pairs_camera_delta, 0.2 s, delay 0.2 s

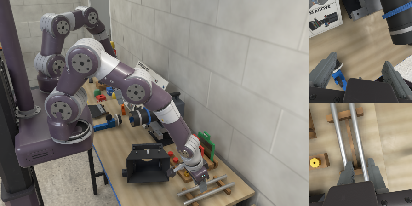R 177 314 980, 29 77 57, 42 43 -79, 30. L -168 -15 1383, 29 95 13, -16 18 -97, 94. Base. Camera 823, 1 -88 -47

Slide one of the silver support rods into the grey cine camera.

R: position x=+7 y=+13 z=+9 rotation rx=-0.3 ry=-1.3 rz=-1.2 | L: position x=+24 y=+24 z=+18 rotation rx=+8.7 ry=+28.6 rz=+2.7 | base forward=+0 left=+0 turn_left=+0.0
